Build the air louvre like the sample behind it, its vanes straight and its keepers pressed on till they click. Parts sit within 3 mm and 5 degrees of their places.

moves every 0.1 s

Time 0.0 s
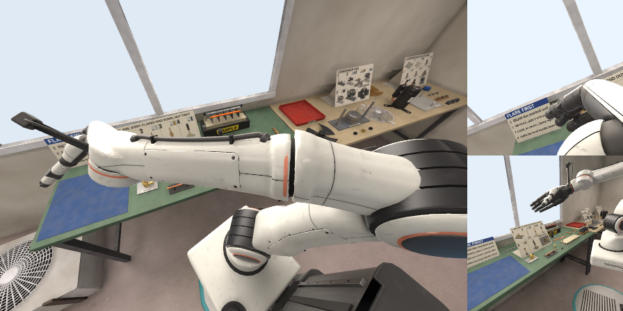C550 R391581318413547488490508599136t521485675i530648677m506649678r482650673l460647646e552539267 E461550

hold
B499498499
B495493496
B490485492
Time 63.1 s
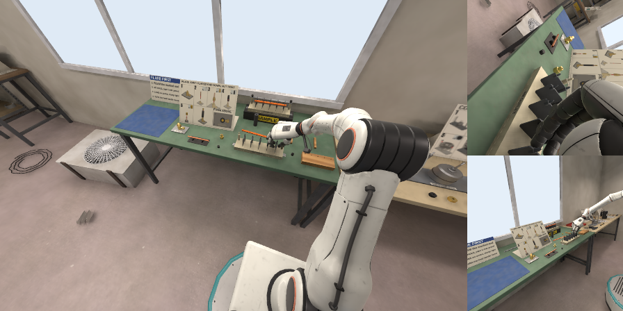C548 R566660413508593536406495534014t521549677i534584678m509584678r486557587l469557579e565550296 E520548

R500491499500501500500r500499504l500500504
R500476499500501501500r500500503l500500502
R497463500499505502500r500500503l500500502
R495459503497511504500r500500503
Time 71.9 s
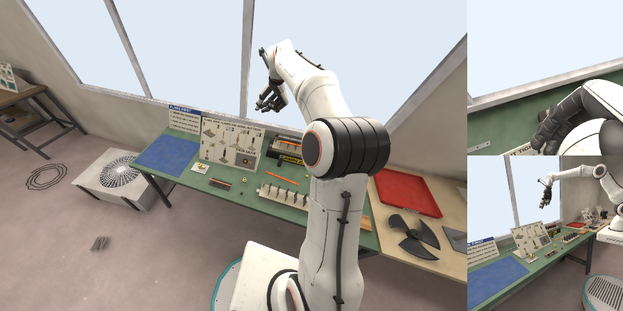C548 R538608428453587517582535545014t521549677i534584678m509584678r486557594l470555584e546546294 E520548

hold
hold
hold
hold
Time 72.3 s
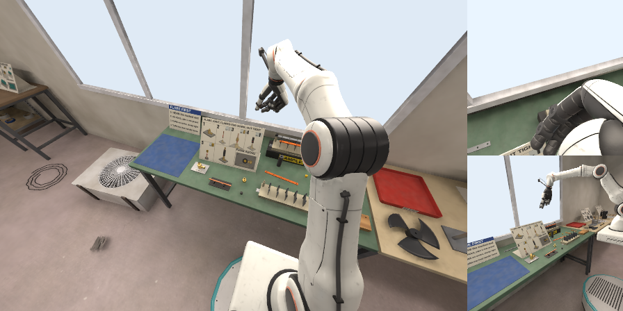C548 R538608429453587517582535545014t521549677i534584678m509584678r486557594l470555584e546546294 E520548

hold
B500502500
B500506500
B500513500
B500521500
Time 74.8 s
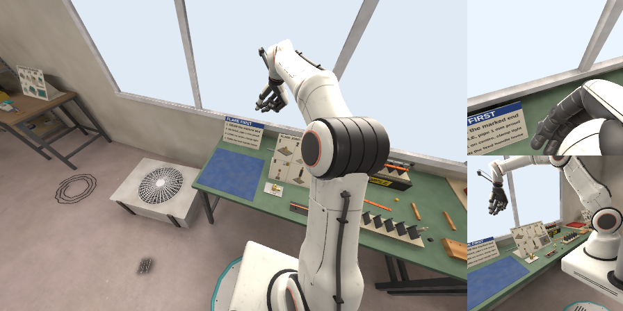C548 R538608429453587517582535545014t521549677i534584678m509584678r486557594l470555584e546546294 E520548

B500547500
B500541500
B499535500
B500529500
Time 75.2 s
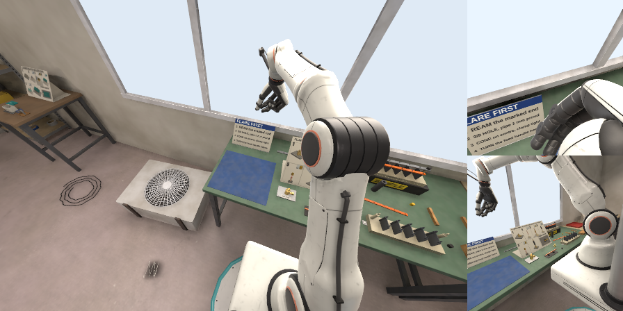C548 R538608429453587517582535545014t521549677i534584678m509584678r486557594l470555584e545546295 E520548

B500522500
B500515500
B500508500
hold
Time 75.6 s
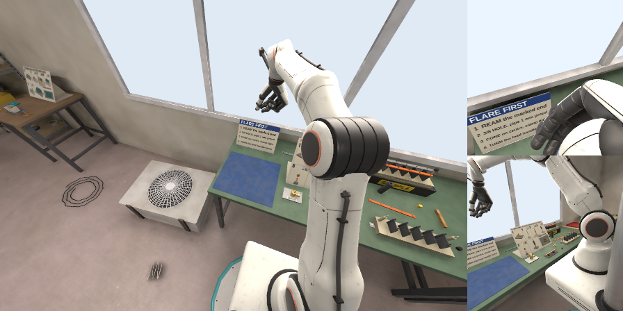C548 R538608429453587517582535545014t521549677i534584678m509584678r486557594l470555584e546546294 E520548

hold
hold
hold
hold
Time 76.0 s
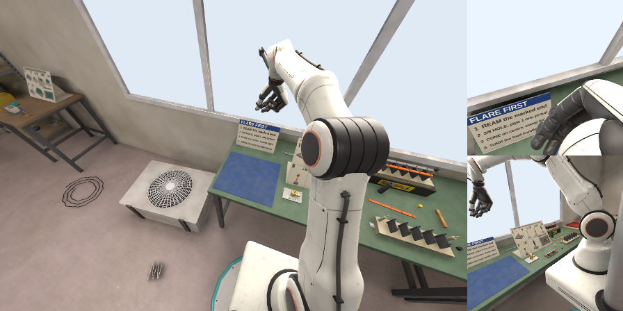C548 R538608429453587517582535545014t521549677i534584678m509584678r486557594l470555584e546546294 E520548

R501500498
R501504498e500506500
R501510499e500512501
R501516499e500518501
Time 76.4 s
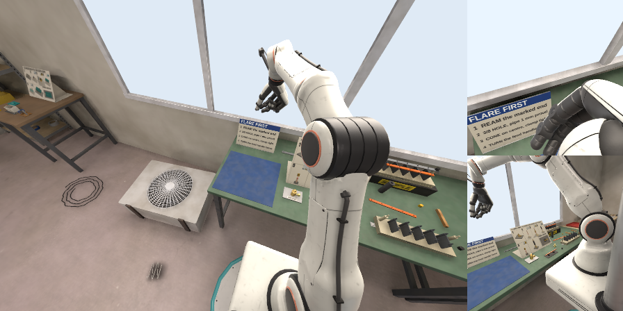C548 R538608429453587517582535545014t521549677i534584678m509584678r486557594l470555584e546546295 E520548

R501519498e500520500
R501524498e500521500
R501523498e500521500
R500522498e500521500
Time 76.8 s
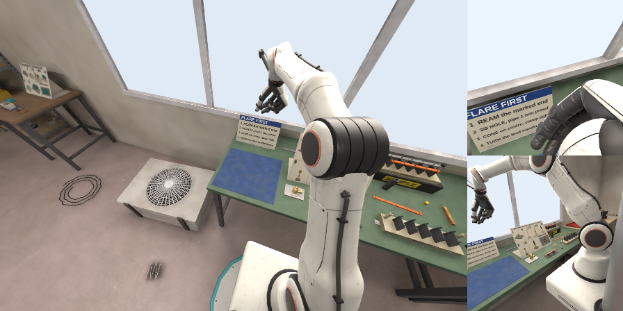C548 R538610429453587517582535545014t521549677i534584678m509584678r486557594l470555584e546546294 E520548

R500520498e500522500
R501520499e500522501
R501520499e500521501
R501519498e500520501
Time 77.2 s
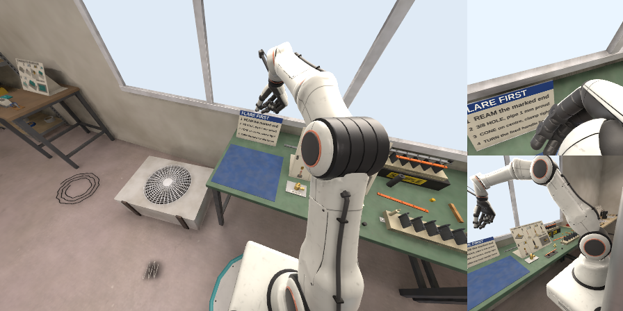C548 R538610429453587517582535545014t521549677i534584678m509584678r486557594l470555584e546547294 E520548

R500519498e500521500
R501520499e500522501
R501520499e500522501
R501520499e500521500
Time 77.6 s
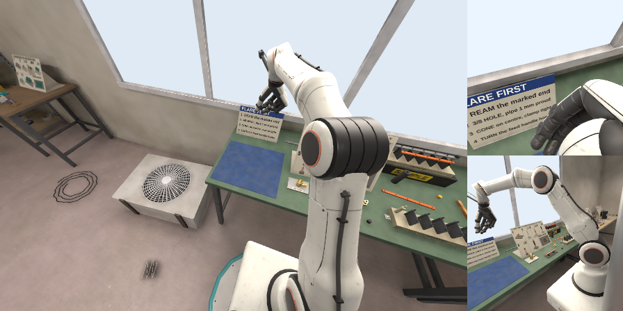C548 R538610429453587517582535545014t521549677i534584678m509584678r486557594l470555584e546546294 E520548

R500517498e500520500
R500518498e500520500
R501518498e500521500
R501520499e500522501
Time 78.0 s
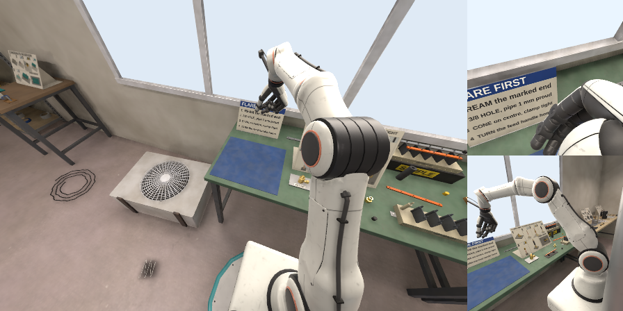C548 R538610429453587517582535545014t521549677i534584678m509584678r486557594l470555584e546546294 E520548

R501519499e500522501
R501519499e500522501
R501516498e500521500
R500511498e500518500
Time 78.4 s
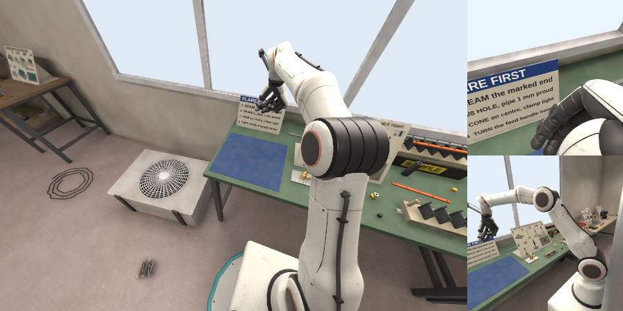C548 R538609429453587517582535545014t521549677i534584678m509584678r486557594l470555584e546546294 E520548

R500505499e500511501
hold
hold
hold
hold
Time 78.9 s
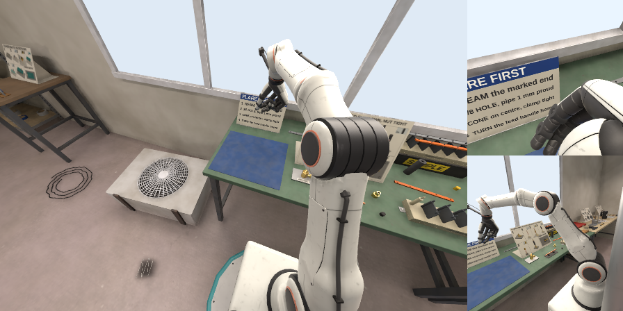C548 R538608429453587517582535545014t521549677i534584678m509584678r486557594l470555584e546546295 E520548

hold
Rt500498501i500503501m500499499
Rt500485503i499519504m499490492
Rt499463504i495540504m498476465
Rt500452500i491550498m499478442
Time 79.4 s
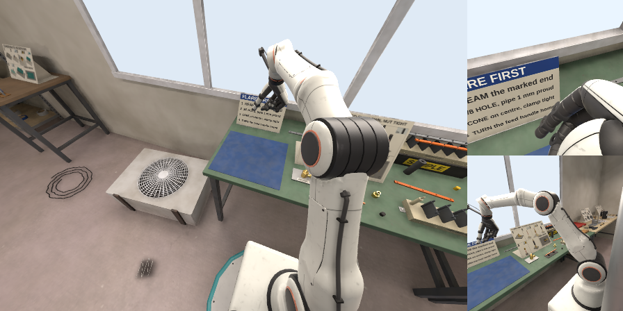C548 R538608429453587517582535545047t520521681i531617683m507563651r486557594l470555584e546546295 E520548

Rt501454495i493541494m501493446
Ri493523494m502501471
hold
Rt500496499m500501495
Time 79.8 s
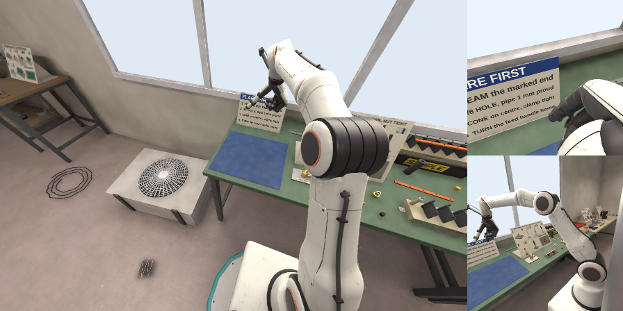C548 R538608429453587517582535545097t522485675i522647677m509560609r486557594l470555584e546546295 E520548

hold
Rt499505501i499498500m500501498
R506502498500498497500t499511501i499493501
R512507498499494494500t500515501i500489500
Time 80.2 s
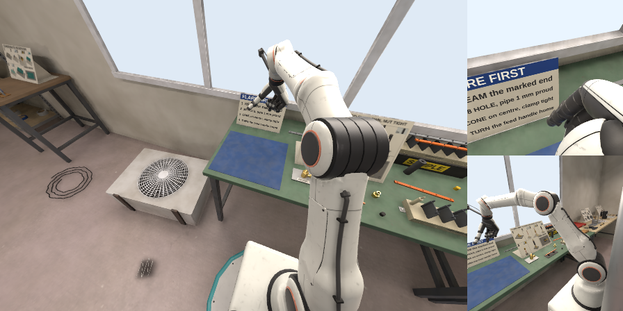C548 R540609428456588516582533547086t521491676i521636680m509562606r486557594l470555584e546546295 E520548

R518512498499491491500i500493499
R522515499498489489500i500495498
R525517500498488488500t500500498i500493499
R526519501498488487500t500502498i500489500
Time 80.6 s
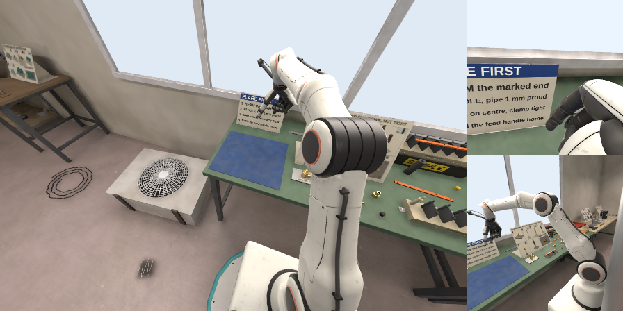C548 R550617428469595506577522560072t521500677i522627678m509562606r486557594l470555584e547548296 E520548

R527520502499488487500t500508499i500487500
R527520503499488487500t500511500i500487498
R530522504499488487500t500512500i500488490
R530524506499488487500t500512500i501488482
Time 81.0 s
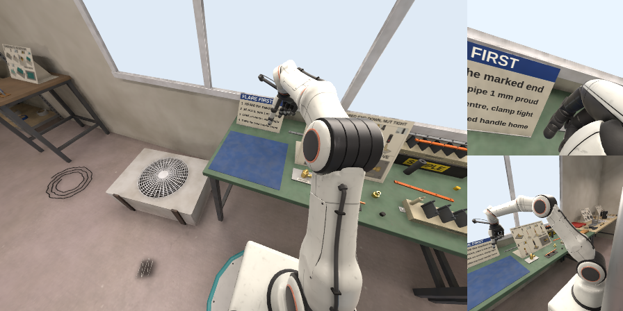C548 R563627430487599499567510573049t522514677i522608670m509562606r486557594l470555584e549550299 E520548

R531524508499488487500t500510496i502489483
R531524509499489487500t500509491i502490490
R530524510499490488500t501510483i502490497
R529524510500490489500t501509482i501494499
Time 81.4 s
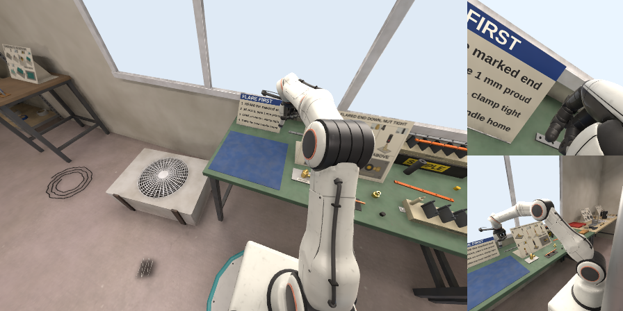C548 R577638434505600495555501584027t523529663i524594657m509562606r486557594l470555584e552554304 E520548

R529523511500491490500t501510488i500496500
R528522512500491491500t501510496
R527522512500492491500t501508499
R526522512500493492500t500502501
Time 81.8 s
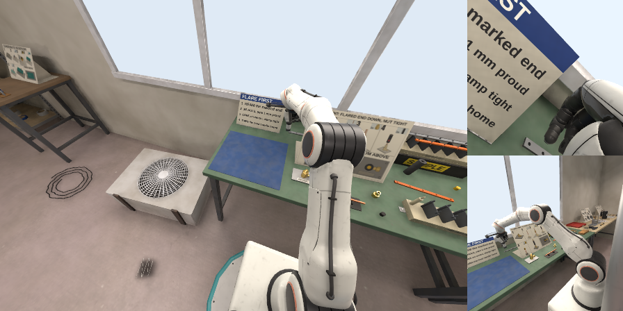C548 R588647438518598495544497590016t524540655i524592657m509562605r486557594l470555584e555560309 E520548

R525520513500493493500t500497499i501496499m500500499r500501499l500500499
R525520513500493493500t500501500i500499500m499500500r500501500l501500500
R522518511501494493500t501502499i500498499m499500500
R519515510501495494500t501504500i500501500m500500501r500500501l500500501
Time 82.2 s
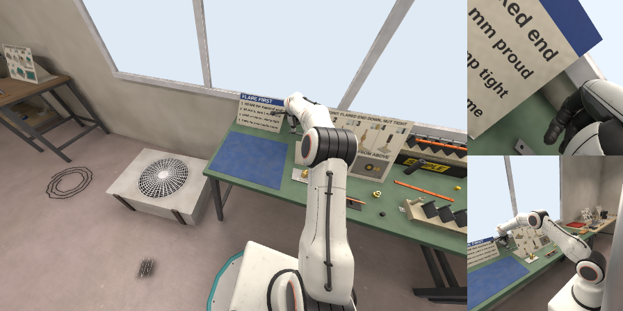C548 R600657444530595495533494594014t524540655i525590656m508562605r486557594l470556584e559568315 E520548

R513509506
hold
R500498500
hold
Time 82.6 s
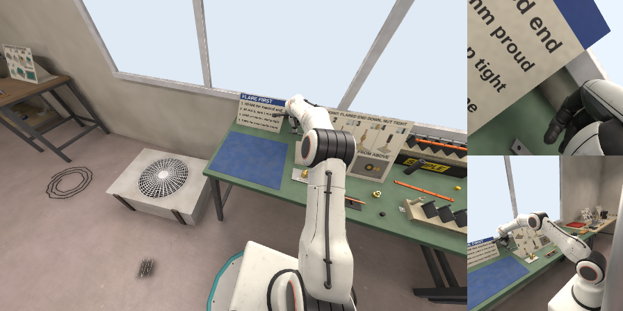C548 R603658446531595496532493594012t524542655i525591657m509562606r486557594l470556585e560570316 E520548

hold
R498506499
R494514499
R494519499
